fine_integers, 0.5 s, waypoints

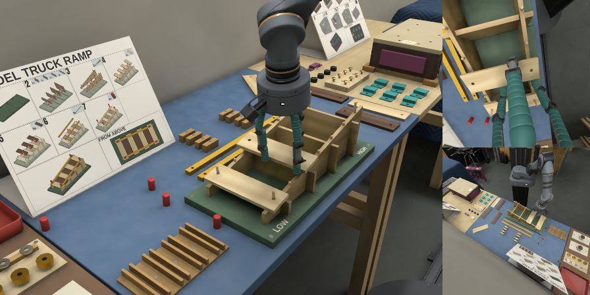R 449 233 82, -7 -19 -98, -98 -16 10, 75. Base. Camera 314 1048 572, 28 -82 -50, -94 -33 0
44920,23288,8151,22588,-19001,1019,7500,0,0,0

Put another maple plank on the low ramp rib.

44865,23120,7208,22570,-19005,1036,6578,-4,-4,0
